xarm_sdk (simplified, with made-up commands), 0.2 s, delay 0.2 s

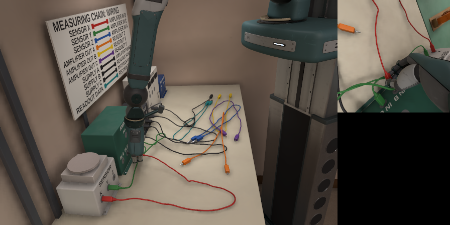R 541 -111 49, -3 -60 -80, 35 74 -57, 9, tips 18 36 124, 23 62 125, 8 58 127. Base. Camera 659 647 567, -28 -85 -44, -93 35 -9
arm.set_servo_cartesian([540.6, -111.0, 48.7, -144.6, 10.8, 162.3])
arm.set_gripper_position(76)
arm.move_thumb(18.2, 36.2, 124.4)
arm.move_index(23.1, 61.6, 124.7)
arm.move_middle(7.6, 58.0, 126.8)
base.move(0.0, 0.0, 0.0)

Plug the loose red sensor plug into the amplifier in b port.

arm.set_servo_cartesian([543.1, -114.5, 49.8, -144.6, 10.8, 162.3])
arm.set_gripper_position(0)
arm.move_thumb(17.3, 58.3, 116.3)
arm.move_index(22.1, 53.6, 122.6)
arm.move_middle(5.7, 44.4, 119.9)
base.move(0.1, 0.0, 0.0)
